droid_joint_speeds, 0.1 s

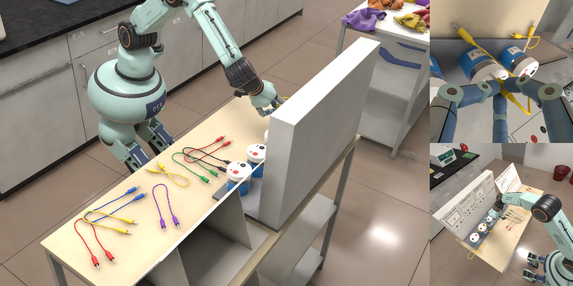R joints 22 33 82 52 65 -115, 584 -63 147, 29 60 -74, 31 68 67, 8, tips 0 -10 143, 12 5 144, -12 5 144. Torso joints 205. Base. Camera 1004 -1303 984, -37 70 -61, 88 48 2

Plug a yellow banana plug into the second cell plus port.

[0.01, 0.05, -0.01, 0.10, 0.00, -0.09, 1.00, 0.000, 0.000, 0.000, 0.000, 0.000, 0.000, 0.000, 0.000, 0.000, 0.000, 0.000, 0.000, 0.00]
